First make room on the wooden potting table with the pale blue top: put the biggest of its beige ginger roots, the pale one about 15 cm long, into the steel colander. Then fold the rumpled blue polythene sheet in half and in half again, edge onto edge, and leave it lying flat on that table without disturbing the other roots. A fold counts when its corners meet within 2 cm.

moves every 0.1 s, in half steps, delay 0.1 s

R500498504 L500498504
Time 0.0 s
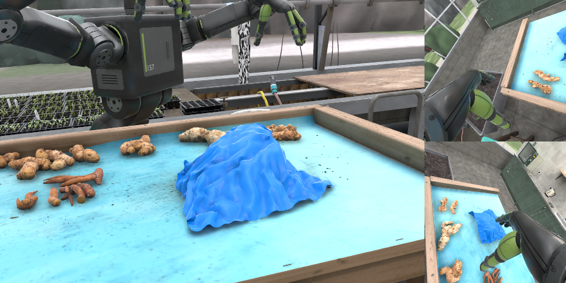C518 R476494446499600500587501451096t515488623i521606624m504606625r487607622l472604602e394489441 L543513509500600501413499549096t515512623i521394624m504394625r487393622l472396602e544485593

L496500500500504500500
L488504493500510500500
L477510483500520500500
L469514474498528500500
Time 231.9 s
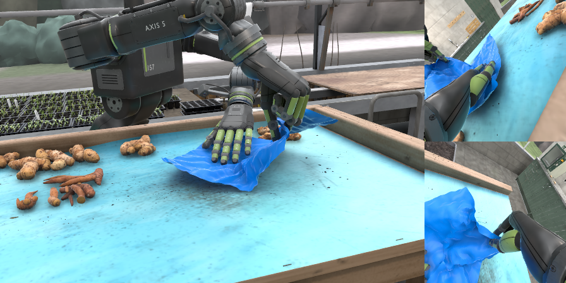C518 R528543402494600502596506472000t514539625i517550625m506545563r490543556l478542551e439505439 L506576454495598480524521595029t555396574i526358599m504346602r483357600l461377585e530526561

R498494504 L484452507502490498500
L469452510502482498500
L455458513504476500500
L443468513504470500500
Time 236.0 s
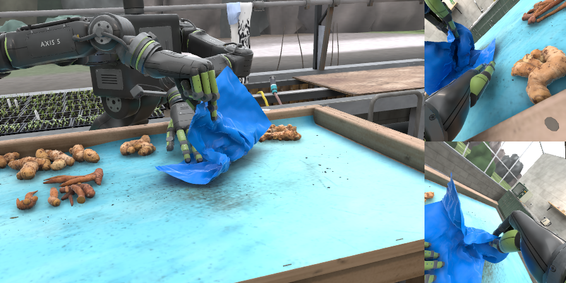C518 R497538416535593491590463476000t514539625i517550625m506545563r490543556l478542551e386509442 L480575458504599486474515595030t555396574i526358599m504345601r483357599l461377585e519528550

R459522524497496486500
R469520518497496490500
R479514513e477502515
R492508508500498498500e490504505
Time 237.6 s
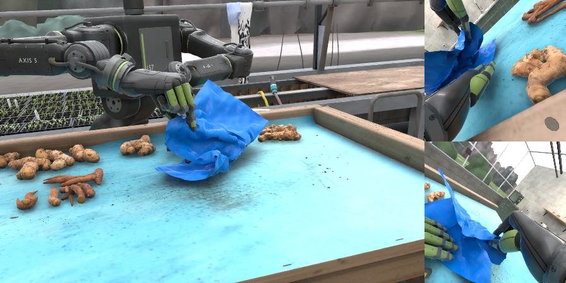C518 R488544420544589490587455479000t514539625i517550625m506545563r490543556l478542551e373509449 L480575458504599486474515595030t555396574i526358598m504345601r483357599l461377585e519529550

hold
hold
hold
R496506506498500498500
R490516507498498496500
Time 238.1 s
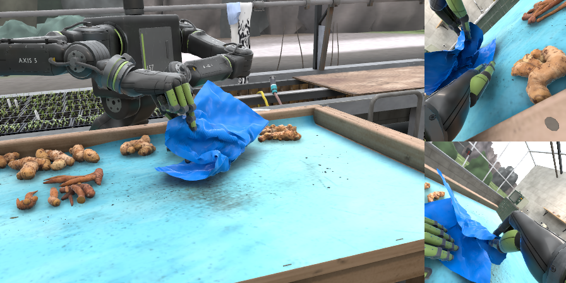C518 R488544420544589490587455479000t514539625i517550625m506545563r490543556l478542551e373509449 L480575458504599486474515595030t555396574i526358598m504345601r483357599l461377585e519529550

R485526509498498494500
R485530511498498494500
R483532513498498494500
R485532513498498494500
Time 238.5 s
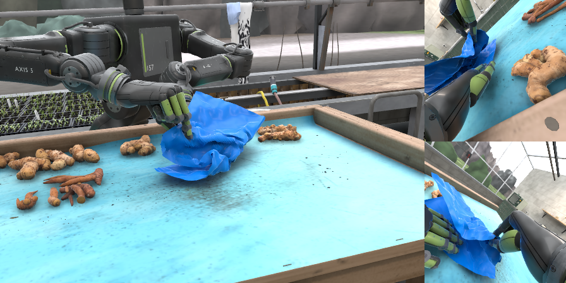C518 R486549421548587490585451481000t514539625i517550625m506545563r490543556l478542551e370508451 L480575458504599486474515595030t555396574i526358598m504345601r483357599l461377585e519529550

R489532511498498494500
R491532510498498496500
R494530508498498496500
R494528508500498496500
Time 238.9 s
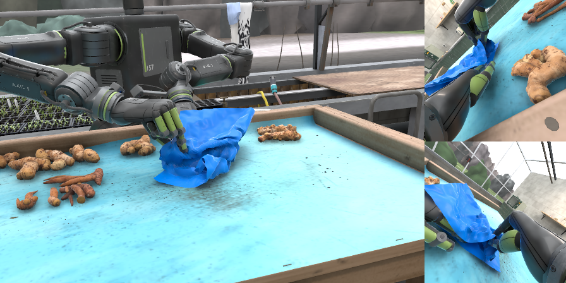C518 R483557422552585490583447483000t514539625i517550625m506545563r490543556l478542551e368509452 L480575458504599486474515595030t555396574i526358598m504345601r483357599l461377585e519529550

R496524508
R498522508
R500520506
R502518504
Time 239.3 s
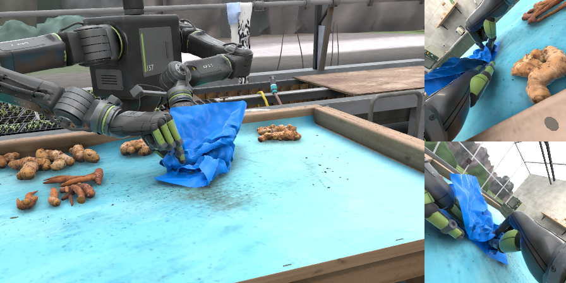C518 R482562423554584490582446483000t514539625i517550625m506545563r490543556l478542551e367514453 L480575458504599486474514595030t555396574i526358598m504345601r483357599l461377585e519529550

hold
hold
R500504504
hold
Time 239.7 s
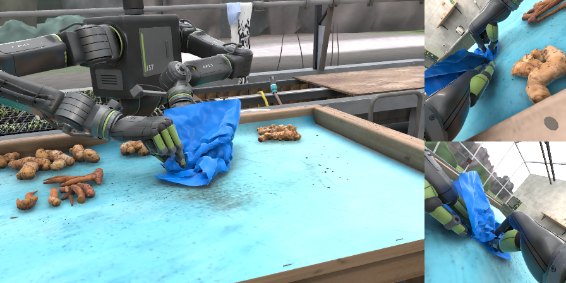C518 R482564423553584490582446483000t514539625i517550625m506545563r490543556l478542551e367516453 L480575458504599486474514595030t555396574i526358598m504345601r483357599l461377585e519529550

hold
hold
hold
hold
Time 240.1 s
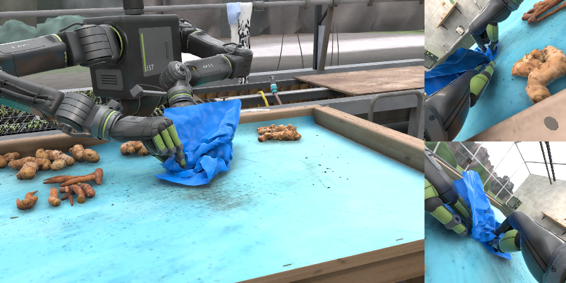C518 R482564423553584490582446483000t513540625i517550625m506545563r490543556l478542551e367516453 L480575458504599486474514595030t555396574i526358598m504345601r483357599l461377585e519529550

hold
hold
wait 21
L502498502
L504494504
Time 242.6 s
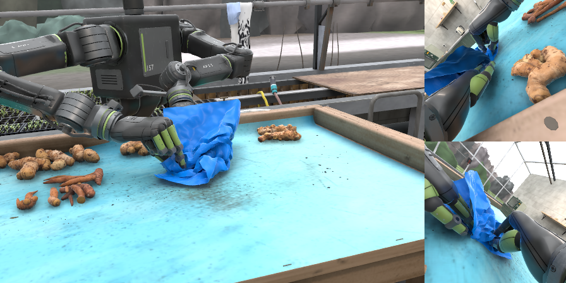C518 R482564423553584490582446483000t513540625i517550625m506545563r490543556l478542551e367516453 L480575458504599486474514595030t555396574i526358598m504345601r483357599l461377585e519529550

L506490504502502500500
L514488509502506500500
L519490515502510500500
L525494521502512502500
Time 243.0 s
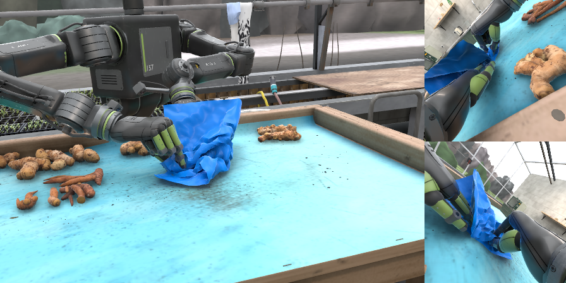C518 R482564423553584490582446483000t513540625i517550625m506545563r490543556l478542551e367516453 L482574459504599487476513596029t555396574i526358599m504346602r483357600l461377585e520528551

L527496524502512502500
L529496524502512500500
L529494524502512500500
L529494524502512500500
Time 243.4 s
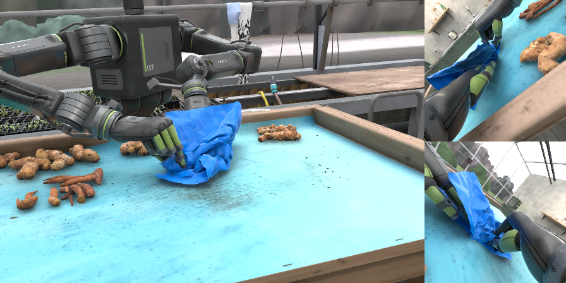C518 R482564423553584490582446483000t513540625i517550625m506545563r490543556l478542551e367516453 L487573464502599488485512598029t555396574i526358599m504346602r483357600l461377585e527527557

L529496524502512500500
L529498522502512500500e525486525
L529496522502514500500
L529496522502514500500
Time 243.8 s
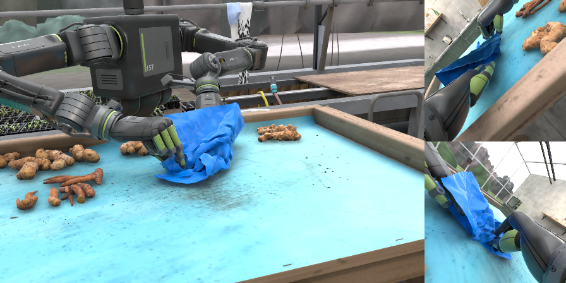C518 R482564423553584490582446483000t513540625i517550625m506545563r490543556l478542551e367516453 L493572469501599489495511599029t555396574i526358599m504346602r483357600l461377585e533525563

L529496522504514500500
L531496520504514500500
L531498520502514500500
L531498522502514500500
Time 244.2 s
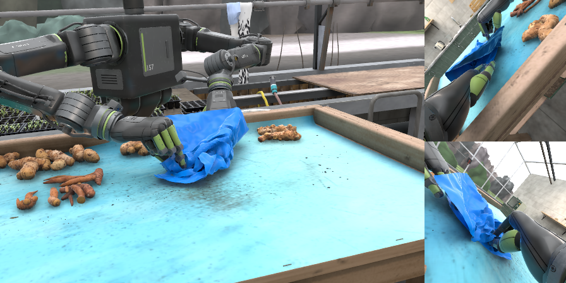C518 R482564423553584490582446483000t513540625i517550625m506545563r490543556l478542551e367516453 L499572473500600492506508599029t555396574i526358599m504346602r483357600l461377585e537523569

L529496520502512502500
L525496518502510502500
L519498513502510500500
L512498509
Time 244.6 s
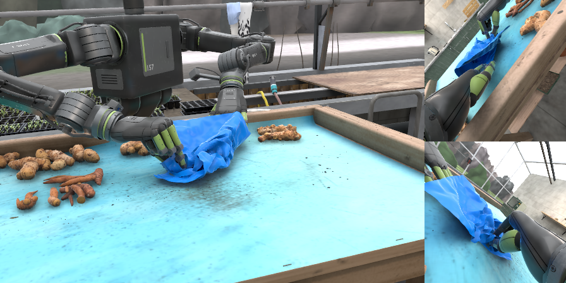C518 R482564423553584490582446483000t513540625i517550625m506545563r490543556l478542551e367516454 L505572477499600493515507599029t555396574i526358599m504346602r483357600l461377585e540522574

hold
L502498502
hold
hold
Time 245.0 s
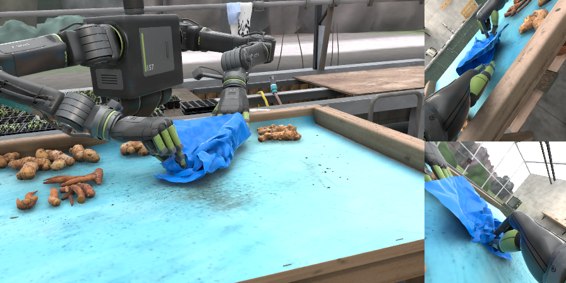C518 R482564423553584490582446483000t513540625i517550625m506545563r490543556l478542551e367516454 L506572478499600493516507598029t555396574i526358599m504346602r483357600l461377585e541522575

hold
hold
hold
hold
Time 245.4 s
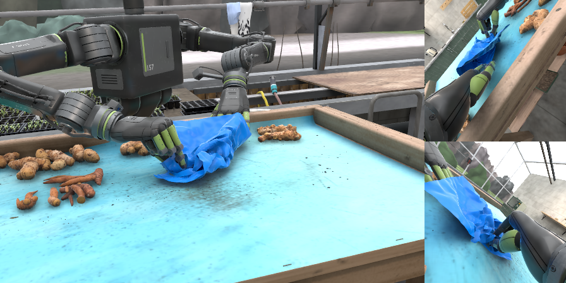C518 R482564423553584490582446483000t513540625i517550625m506545563r490543556l478542551e367516454 L506572478499600493516507598029t555396574i526358599m504346602r483357600l461377585e541522575

L500502502
L500506502
L500510502
R502500502 L500508502
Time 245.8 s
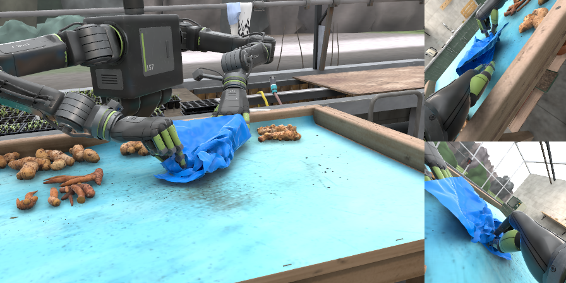C518 R482564423553584490582446483000t513540625i517550625m506545563r490543556l478542551e367516454 L506573478499600493516507598029t555396574i526358599m504346602r483357600l461377585e541522575

R502490500500500502500 L500504502
R504478500500500504500
R506462500500502504500
R508454500500502506500
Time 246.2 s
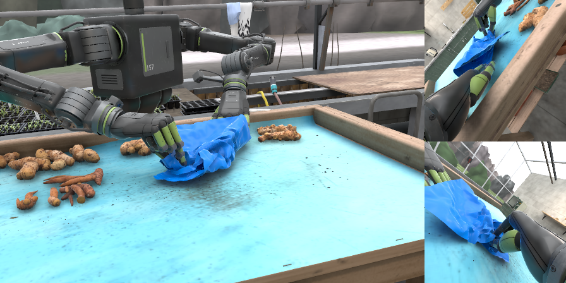C518 R482561423552585490583447483000t513540625i517550625m506545563r490543556l478542551e367513453 L506573477499600492516508598030t555396574i526358599m504345601r483357599l461377585e541523575

R514450501502502508500
R518448499501502510500
R522448493503504512500
R527446490505504514500
